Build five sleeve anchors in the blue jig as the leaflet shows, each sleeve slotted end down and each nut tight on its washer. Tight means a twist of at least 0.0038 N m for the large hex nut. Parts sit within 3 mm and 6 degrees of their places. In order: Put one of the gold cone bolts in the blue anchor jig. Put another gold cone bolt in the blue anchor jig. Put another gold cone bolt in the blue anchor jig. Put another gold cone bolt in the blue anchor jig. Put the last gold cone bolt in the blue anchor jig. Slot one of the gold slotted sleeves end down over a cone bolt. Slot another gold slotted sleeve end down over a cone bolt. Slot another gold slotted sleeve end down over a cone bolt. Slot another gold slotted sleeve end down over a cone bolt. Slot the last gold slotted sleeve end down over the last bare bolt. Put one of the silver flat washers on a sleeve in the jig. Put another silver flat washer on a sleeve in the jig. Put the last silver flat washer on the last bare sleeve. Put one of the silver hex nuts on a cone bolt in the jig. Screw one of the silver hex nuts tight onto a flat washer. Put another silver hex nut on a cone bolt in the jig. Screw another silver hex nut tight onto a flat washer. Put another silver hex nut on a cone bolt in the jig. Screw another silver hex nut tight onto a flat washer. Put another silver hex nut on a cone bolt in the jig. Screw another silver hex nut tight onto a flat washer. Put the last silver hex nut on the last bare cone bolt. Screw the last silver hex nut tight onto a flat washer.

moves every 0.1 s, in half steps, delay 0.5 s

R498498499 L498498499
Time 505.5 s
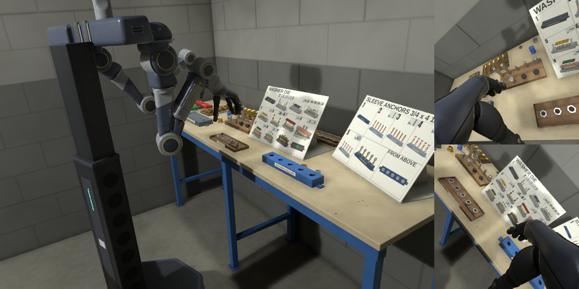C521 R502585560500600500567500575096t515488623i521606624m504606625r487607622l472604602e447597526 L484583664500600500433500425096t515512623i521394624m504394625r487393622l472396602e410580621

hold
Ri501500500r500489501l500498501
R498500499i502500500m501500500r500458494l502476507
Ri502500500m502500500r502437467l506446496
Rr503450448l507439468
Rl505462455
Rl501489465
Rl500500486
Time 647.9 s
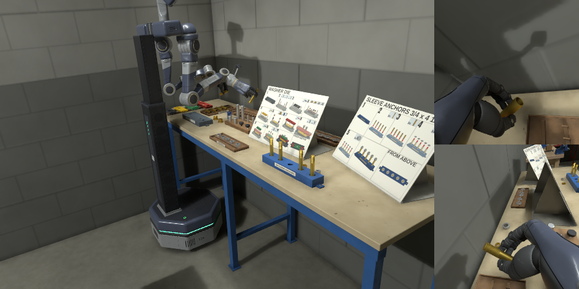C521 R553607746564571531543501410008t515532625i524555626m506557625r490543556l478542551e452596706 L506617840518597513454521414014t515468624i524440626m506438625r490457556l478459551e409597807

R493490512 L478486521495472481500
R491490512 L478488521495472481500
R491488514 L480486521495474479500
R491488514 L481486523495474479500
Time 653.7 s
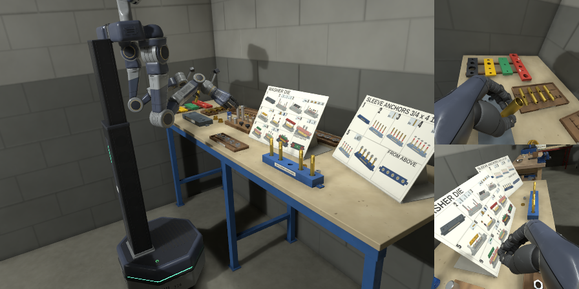C521 R519600654564571530543500410000t515543624i523550625m506549625r490543556l478542551e428597609 L460604761560571536553499415014t515468624i524440625m506438625r490457556l478459551e373597703

B498448500
B498444500
B498441500
B497438500
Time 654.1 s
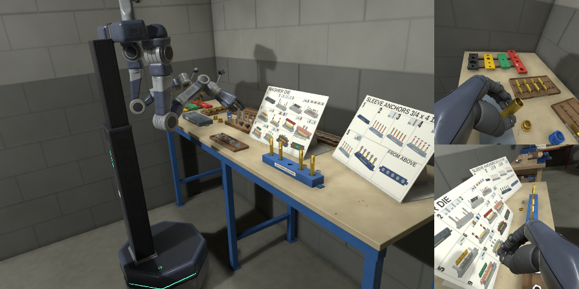C521 R526600640563571531543500410000t515543624i523550625m506549625r490543556l478542551e434597596 L467603746560571537553499415014t515468624i524440625m506439625r490457556l478459551e380597690

B497436500
B498434500
B498433500
B498432500
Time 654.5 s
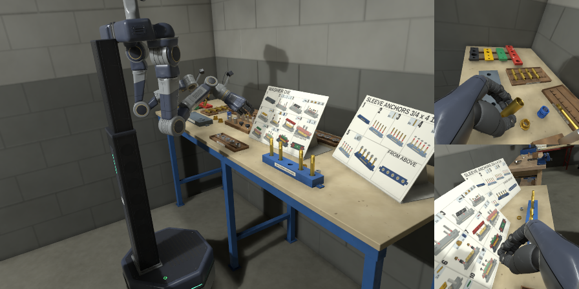C521 R538600616563571531543500410000t515543624i523550625m506549625r490543556l478542551e448597569 L479603723560571537553499415014t515468624i523440625m506439624r490457556l478459551e394597663

B498432500
B498431500
B497432500
B497433500
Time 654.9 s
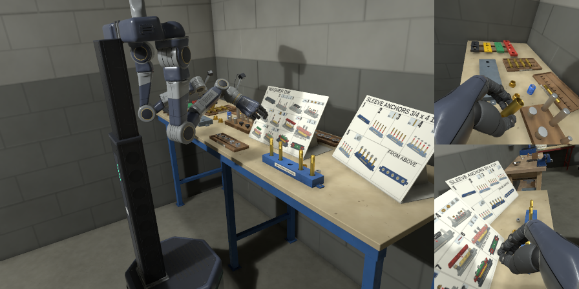C521 R551600590563571531543500410000t515543624i523550625m506549625r490543556l478542551e461597543 L492603697560571537553499415014t515468624i523440625m506439624r490457556l478459551e407597637

B498435500
B498437500
B498439500
B498442500
